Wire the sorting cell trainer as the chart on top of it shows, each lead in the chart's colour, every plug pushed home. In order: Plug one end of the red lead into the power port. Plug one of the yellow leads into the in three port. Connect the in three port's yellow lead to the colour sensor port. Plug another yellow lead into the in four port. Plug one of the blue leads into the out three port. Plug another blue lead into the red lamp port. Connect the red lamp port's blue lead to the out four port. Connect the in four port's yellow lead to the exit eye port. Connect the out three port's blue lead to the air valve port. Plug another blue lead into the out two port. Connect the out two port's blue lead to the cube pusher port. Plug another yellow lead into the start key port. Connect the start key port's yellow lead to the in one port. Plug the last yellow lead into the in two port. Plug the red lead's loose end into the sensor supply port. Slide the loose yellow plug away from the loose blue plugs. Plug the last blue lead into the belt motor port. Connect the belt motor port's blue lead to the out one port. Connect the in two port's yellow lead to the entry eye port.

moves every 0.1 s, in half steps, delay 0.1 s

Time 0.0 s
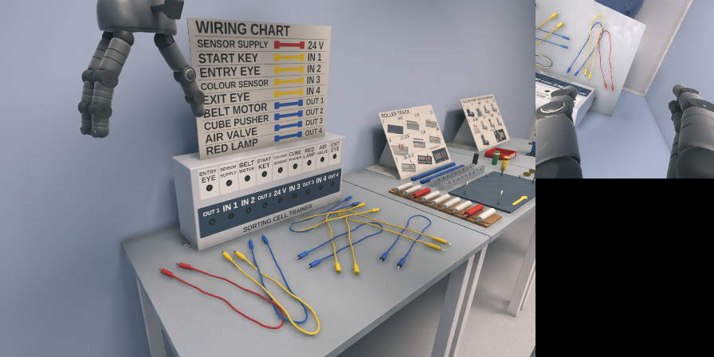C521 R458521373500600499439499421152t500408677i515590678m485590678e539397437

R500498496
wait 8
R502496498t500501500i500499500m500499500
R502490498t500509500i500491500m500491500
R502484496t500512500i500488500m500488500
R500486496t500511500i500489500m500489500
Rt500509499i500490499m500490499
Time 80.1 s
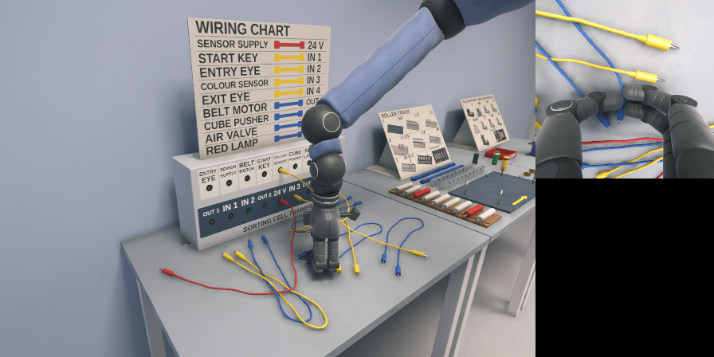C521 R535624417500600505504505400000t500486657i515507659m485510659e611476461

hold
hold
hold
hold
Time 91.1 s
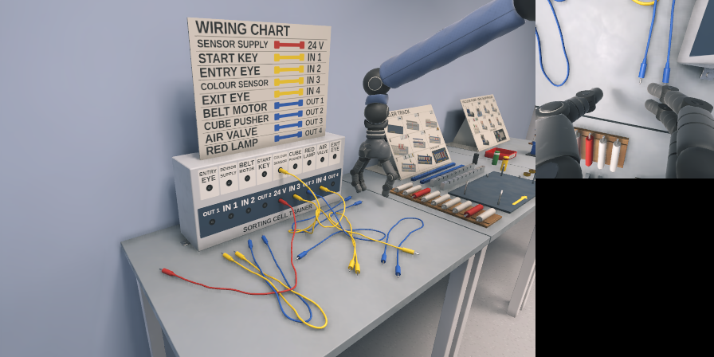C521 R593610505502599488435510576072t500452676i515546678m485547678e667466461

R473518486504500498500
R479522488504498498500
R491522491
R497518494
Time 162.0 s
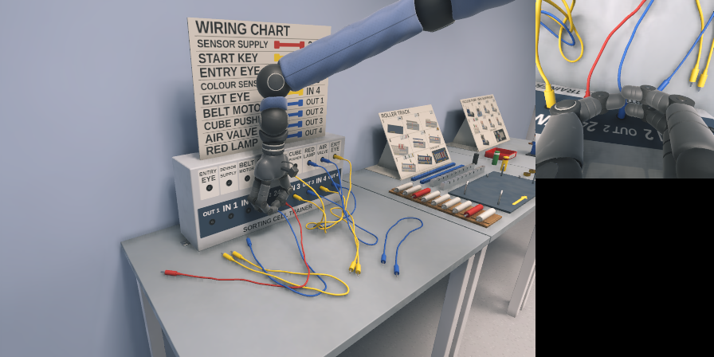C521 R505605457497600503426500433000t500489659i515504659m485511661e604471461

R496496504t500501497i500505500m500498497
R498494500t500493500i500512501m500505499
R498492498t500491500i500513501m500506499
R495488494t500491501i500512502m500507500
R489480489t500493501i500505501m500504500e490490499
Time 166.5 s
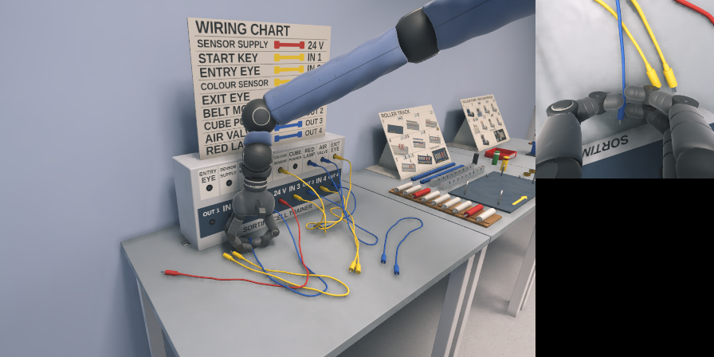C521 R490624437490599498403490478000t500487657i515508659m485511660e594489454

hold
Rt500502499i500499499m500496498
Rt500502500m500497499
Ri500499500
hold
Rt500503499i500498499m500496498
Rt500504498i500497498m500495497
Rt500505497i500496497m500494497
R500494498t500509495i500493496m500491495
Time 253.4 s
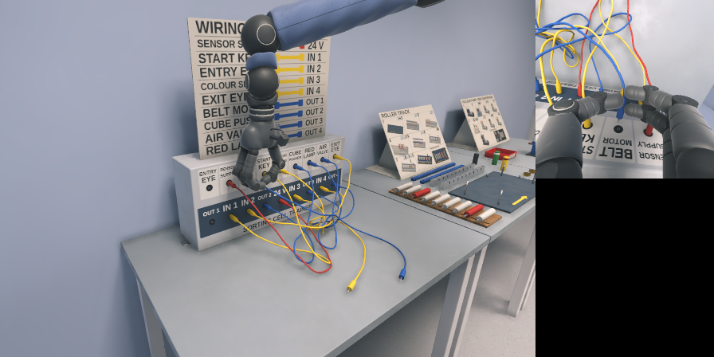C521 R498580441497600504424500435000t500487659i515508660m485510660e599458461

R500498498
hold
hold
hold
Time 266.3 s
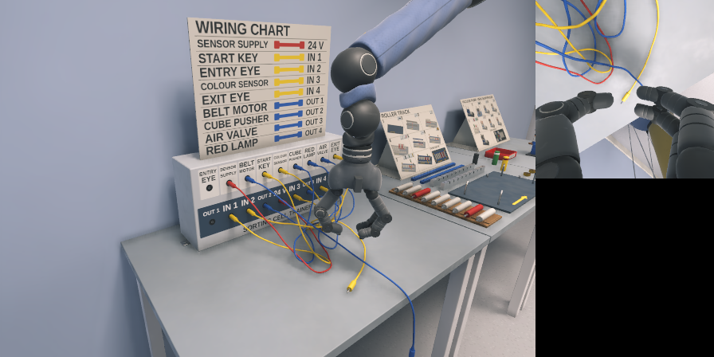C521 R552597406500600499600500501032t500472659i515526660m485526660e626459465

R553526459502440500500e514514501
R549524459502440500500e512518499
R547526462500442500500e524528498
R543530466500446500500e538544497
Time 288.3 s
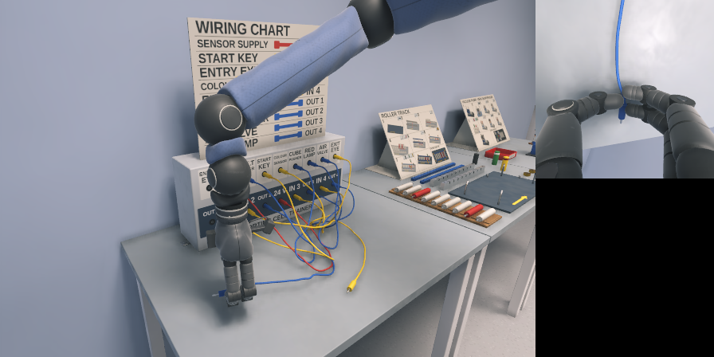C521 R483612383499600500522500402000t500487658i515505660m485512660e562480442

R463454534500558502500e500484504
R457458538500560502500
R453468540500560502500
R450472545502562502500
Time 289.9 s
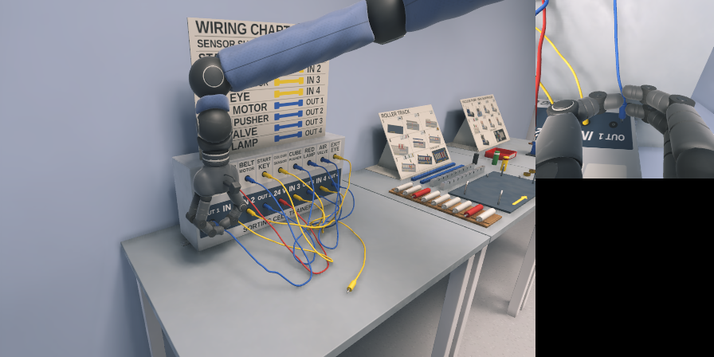C521 R473602422497600504420499440000t500486659i515505660m485512660e573479449

R505520512
R503512508
hold
R502500500
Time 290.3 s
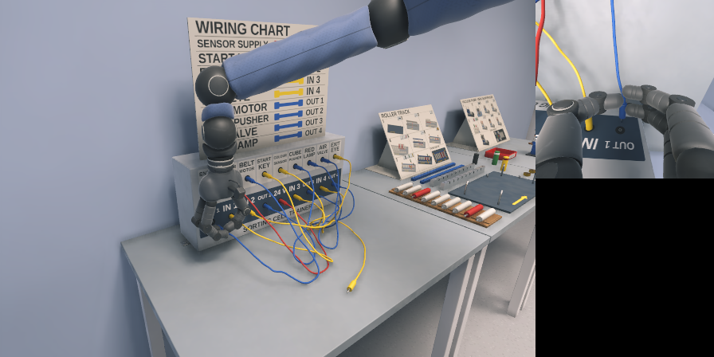C521 R474605425497600504420500440000t500486659i515505660m485512660e574480449

hold
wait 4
R500496496
hold
R500496496
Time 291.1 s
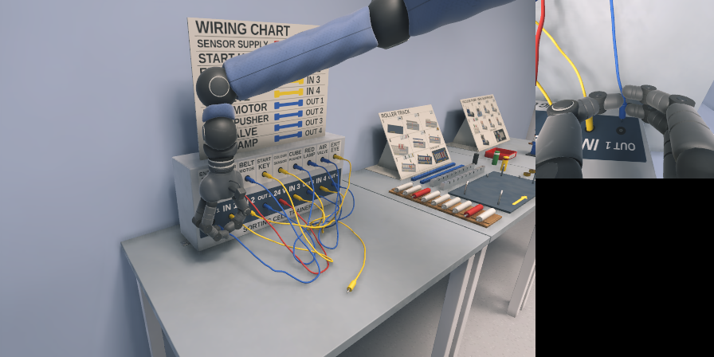C521 R474605424497600504420500440000t500486659i515505660m485512660e574481449

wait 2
R500498498
R496496502502500500500
R494496505
R495496507502500500500
R497496506502500502500
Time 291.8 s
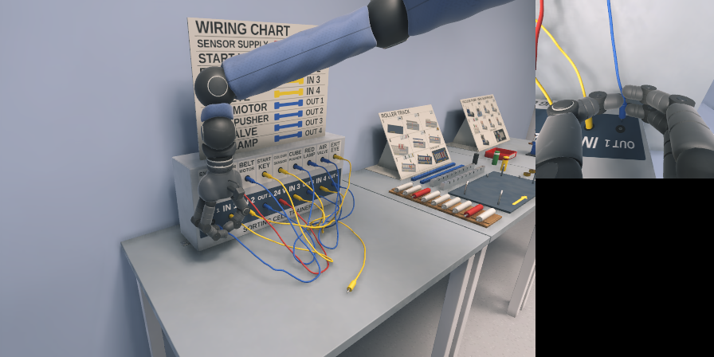C521 R473605425497600505420500440000t500486659i515505660m485512660e573480448

R495496507
R494496505502500502500
R494496505504500502500
R494496505
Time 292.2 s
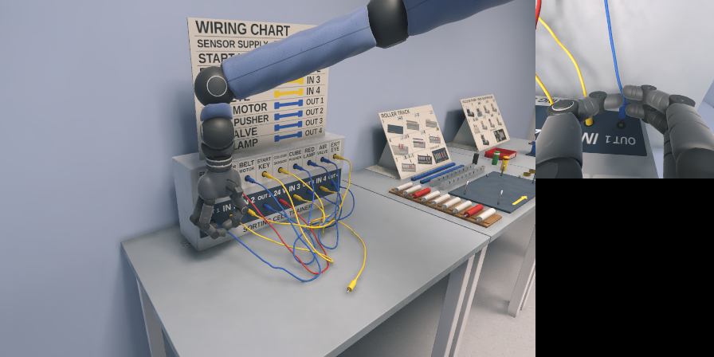C521 R472605427496600506420500440000t500486659i515505660m485512660e573480448

R494500505
R494502505
R496502504
R496498504
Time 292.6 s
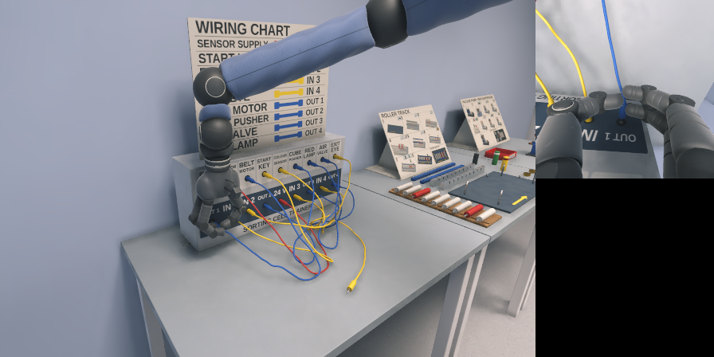C521 R471606429495600507420500440000t500486659i515505661m485512660e572480448

R497496506
R495496507
R495496507i500497498m500496498
R494496505t500504498i500496498
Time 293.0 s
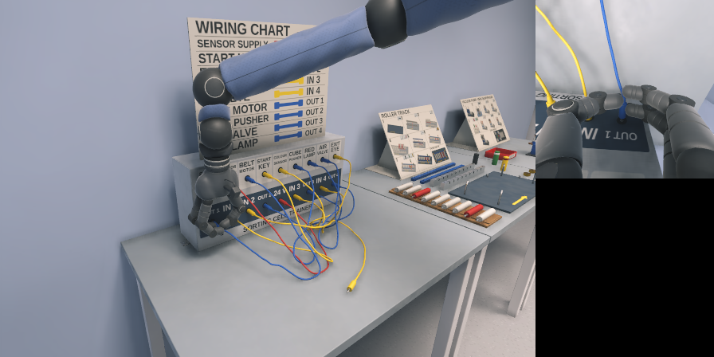C521 R470606430495600507420500440000t500486659i515506661m485512660e572480448

R496496502
Rt500505497i500496497m500496498
Ri500495497m500495498
Rt500506497
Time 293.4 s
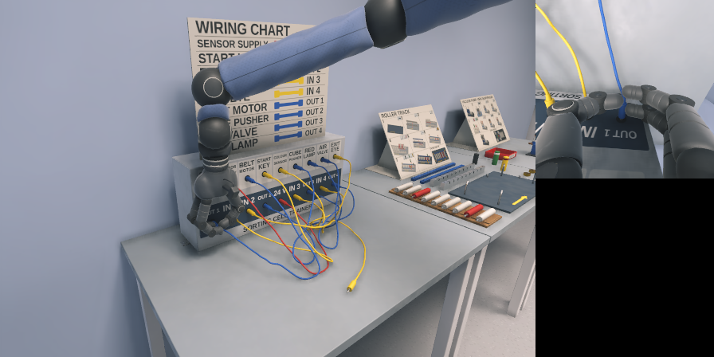C521 R470606430495600507420500440000t500487658i515505660m485511660e572480447

hold
R498496502t500507496m500494497e494494499
R496496504i500494496
R495494509t500508496
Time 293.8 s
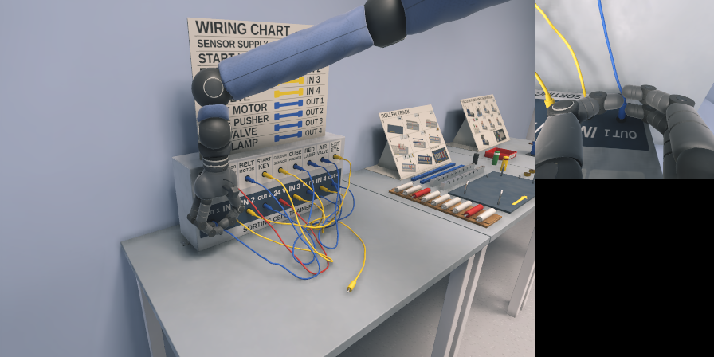C521 R469606430495600507420500440000t500487658i515505660m485511660e571479447

R493494511i500493496m500493497
R491494513t500508495
R489496515t500509495
Ri500492495m500492496
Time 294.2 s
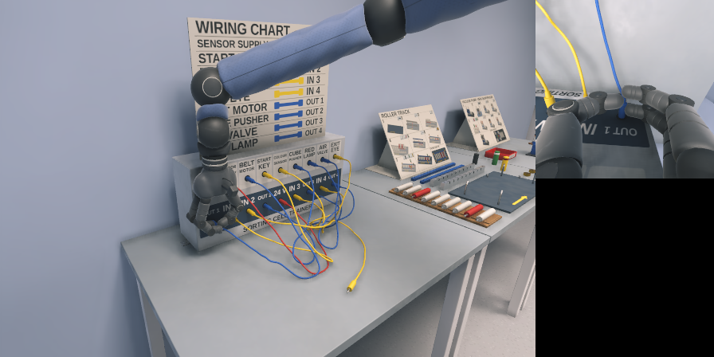C521 R469606432495600507420500440000t500487658i515504660m485511660e571479447

Rt500510494
Rt500509495i500493496m500493497
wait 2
R495496507t500505496i500498497m500496497
R496496504t500499499i500507499m500502499
R498494502t500495500i500512500m500506500
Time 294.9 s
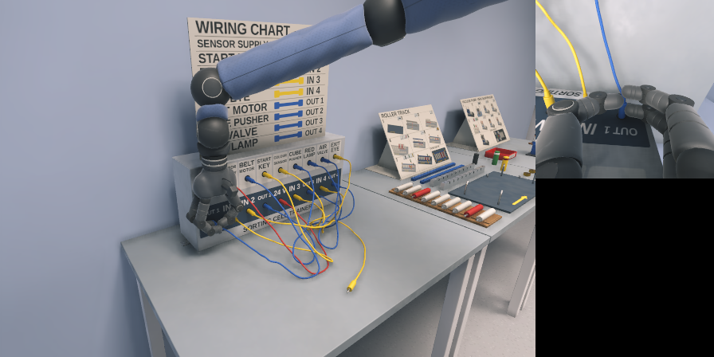C521 R469606432495600507420500440000t500486658i515506660m485511659e571480447

R500494500t500494501i500513501m500507501
R504494496t500495501i500510501
R509492489t500496501i500504501m500502501
R512484481t500499500i500501500
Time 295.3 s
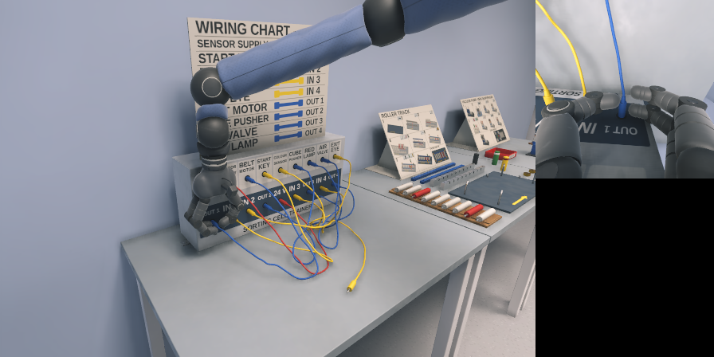C521 R469606431495600507420500440015t500480659i515518660m485518660e571479448

R518480472500498500500t500501500i500499500
R527478461500492500500
R534480451500484498500
R543486438498472498500
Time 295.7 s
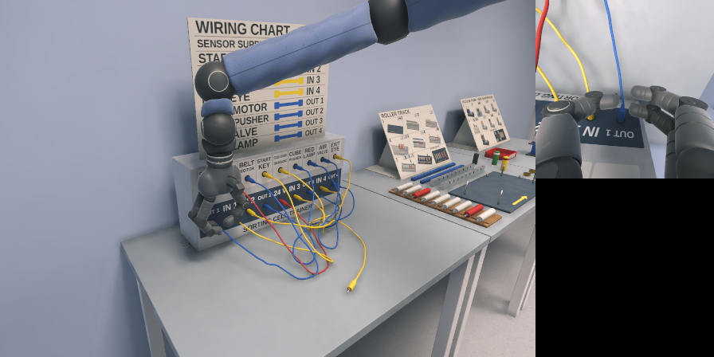C521 R474602424495600507424500435014t500481659i515518660m485517660e575478450

R550494427498460498500e523494512
R557500419498448496500e519492510
R558502414498442496500e515496507
R562506414498440496500e517502507
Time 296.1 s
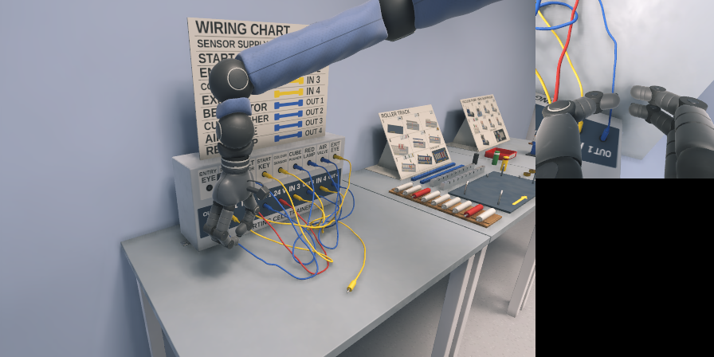C521 R485601408494600504450501413014t500481659i515518660m485517660e579476452

R565506418498438496500e517502507
R572506431498436496500e521500508
R578506451498438496500t500495500i500505500m500505500e533498513
R590506472498438496500t500491500i500509500m500509500e550494520
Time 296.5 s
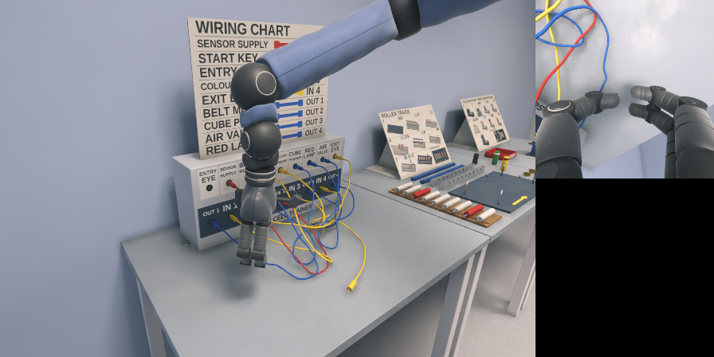C521 R501603394495600501494501400015t500481659i515518660m485518660e584476454

R597504489500440496500e562488524
R604504499500440496500
R605506503500440496500
R605508503500438496500t500499500
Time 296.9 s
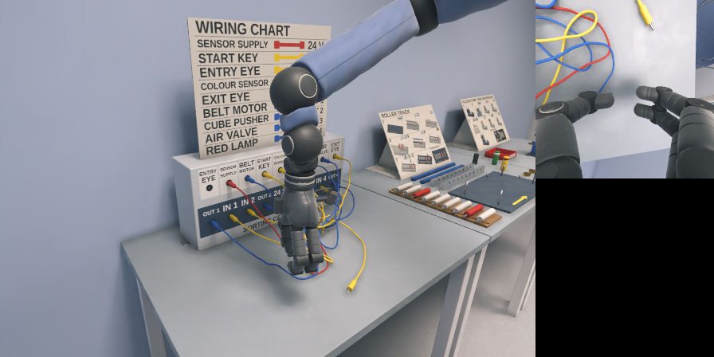C521 R522605394497600500537501407031t500473659i515526660m485526660e598473459

R605508503502438496500
R599510503502442496500e570490516
R589516502502446496500e559494511
R568520502500456496500
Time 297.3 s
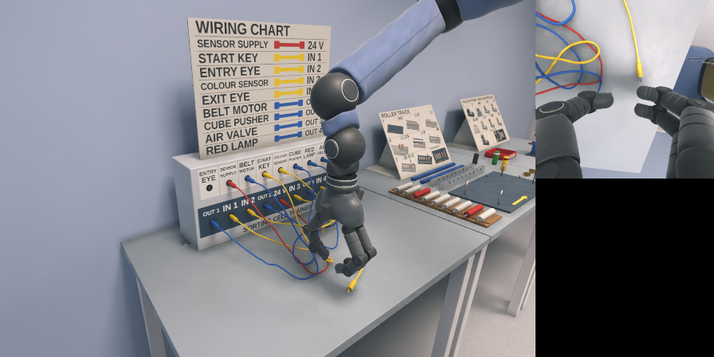C521 R542608395499600500573501431032t500472659i515527660m485526660e612472462

R550524499500466498500
R526520500502480498500
R510514499
R500506498500498500500
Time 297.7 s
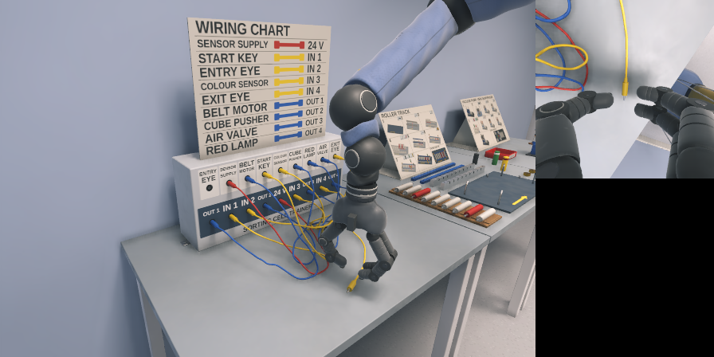C521 R549612395500600500583500444032t500472659i515527660m485526660e616474462

hold
hold
hold
hold
R504506502t500506500i500494500m500495500
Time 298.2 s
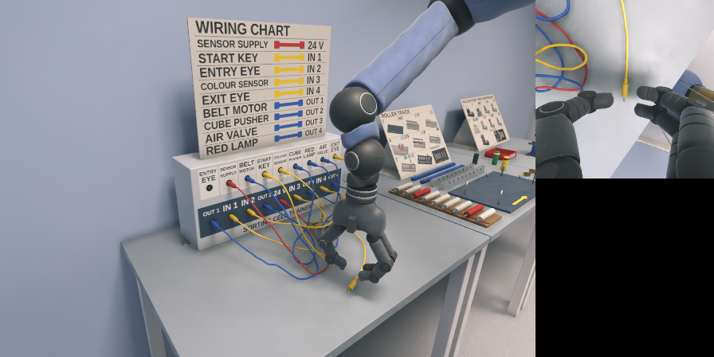C521 R549613395500600500583500445032t500472659i515527660m485526660e616474462

R509514507
R513524513500502500500m500495500
R515528515t500503500i500494500m500495500
R513530513500502500500t500502500m500495500
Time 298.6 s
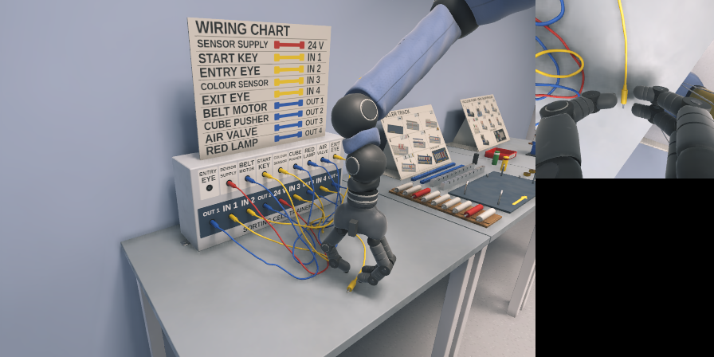C521 R552618398500600500583500444020t500478659i515520660m485521660e620476462

R509528505t500502500
R504522500t500499499i500499499m500499499e502510498
R500518498t500501499i500498499m500498499
R498512498t500502500i500500499m500500499
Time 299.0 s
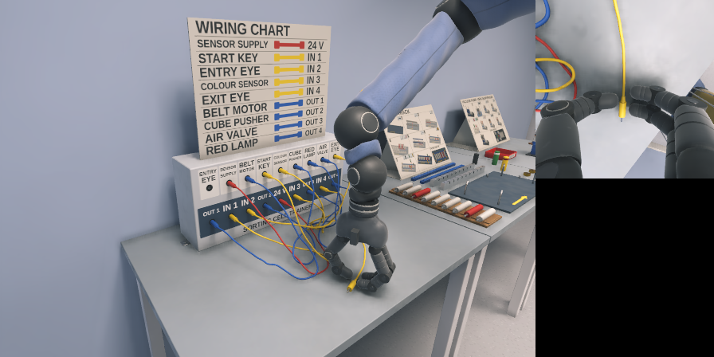C521 R552623399500600500583500444016t500479658i515517660m485517660e620479462

R502506498t500502500i500499500m500498500
R502502498t500503499i500497499m500497499
Rt500505498i500496499m500496499
Ri500495499m500496499
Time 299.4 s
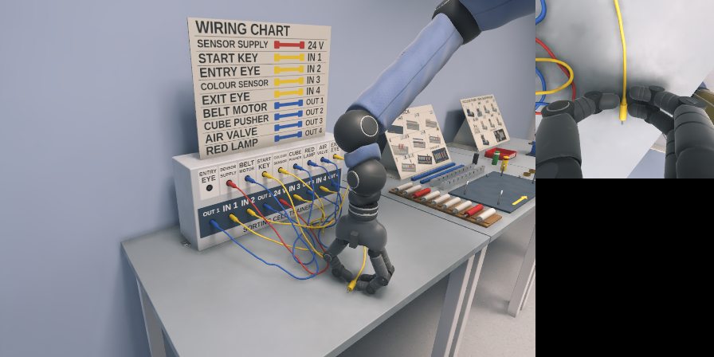C521 R553624399500600500583500444010t500482657i515514659m485515659e620479462

Ri500496499m500496499
Rt500503499i500497499
Ri500497500m500497500
Rm500497500
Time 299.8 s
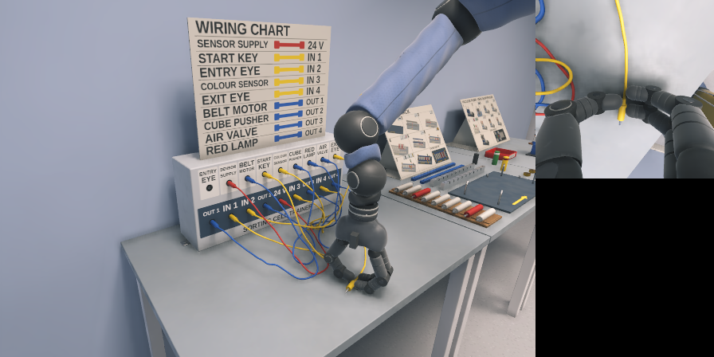C521 R553624399500600500583500444003t500486656i515511658m485512658e620479462

Rt500503500
Ri500498500m500496500
Ri500498500
Rt500503499i500497499m500496499
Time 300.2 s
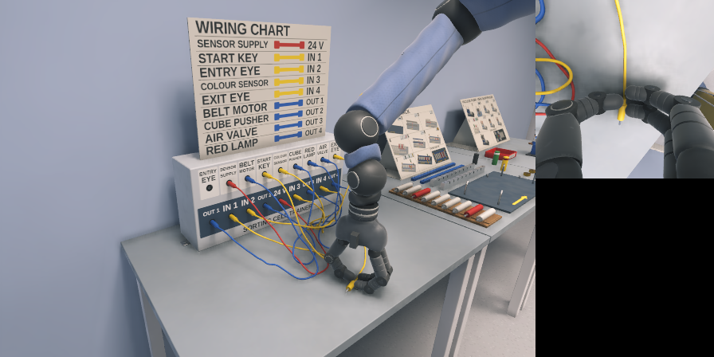C521 R553624399500600500583500444001t500486657i515509658m485511659e620479462

Rt500504499m500495499
Ri500497499
hold
Rt500505498i500496499m500494499
R500496498t500508496i500494497m500492497
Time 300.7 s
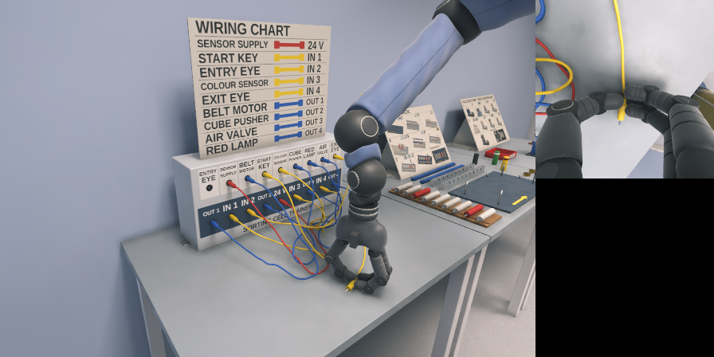C521 R553624399500600500583500444000t500487657i515508659m485511659e620479462

R500490498i500494497m500491497
R496476498502504500500t500509495i500494497
R490460499502510500500t500506497i500496498m500493497
R476444504500520500500t500503499i500499500m500495498
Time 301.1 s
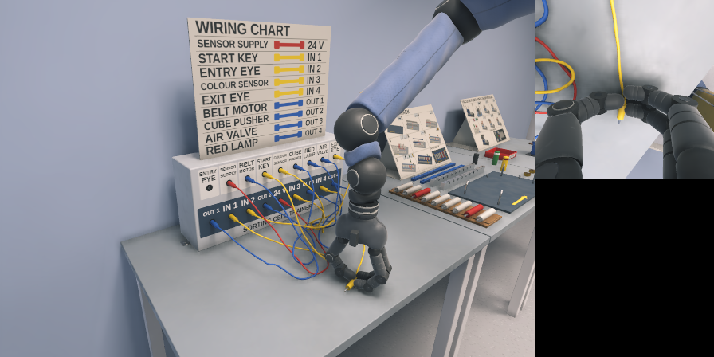C521 R552621399500600500581500442000t500488657i515507658m485511660e620477462

R463434507500532500500t500502500m500496499e488466505
R441426513500546500500i500499500e476464504
R425428517498554500500e466466501
R412434522498558500500e460472500
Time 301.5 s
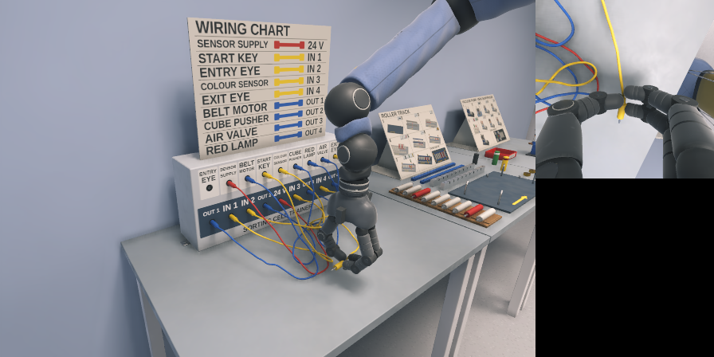C521 R543608402499600500563500423000t500487658i515508660m485511661e616470463

R406440523500560500500e454476498
R400442523500562502500e449480495
R402444523500562502500e449484493
R402446523500560502500e445482491
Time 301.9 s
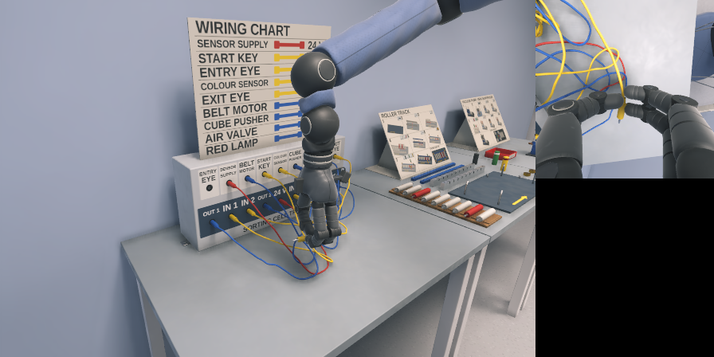C521 R523596407498600499524499403000t500487659i515508660m485511661e605465462

R400444525502560502500
R400446525502560502500
R400446523502560502500t500504498i500498499m500495498
R402448523502562502500i500497499e428466480
